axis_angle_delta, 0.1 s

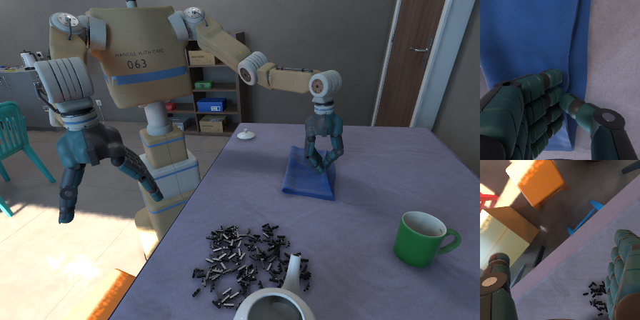R 646 -262 154, 0 0 -100, 0 100 0, 156, tips 0 -96 181, 43 93 184, 14 93 184, -14 93 184, -43 93 184. L 690 388 44, 6 2 -100, 70 71 6, 0, tips 0 13 181, 43 -7 184, 14 -7 184, -14 -7 184, -43 -7 184. Camera 1206 -224 490, -77 42 -49, 51 86 -7

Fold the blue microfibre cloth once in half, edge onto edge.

right position: 0.0 0.0 0.0
left position: 0.1 0.1 0.0; rotation: 0.56 -0.77 -0.31 0.2; thumb: 0.0 -2.2 -1.1; index: 0.0 0.9 -0.4; middle: 0.0 0.9 -0.4; ring: 0.0 0.9 -0.4; little: 0.0 0.9 -0.4
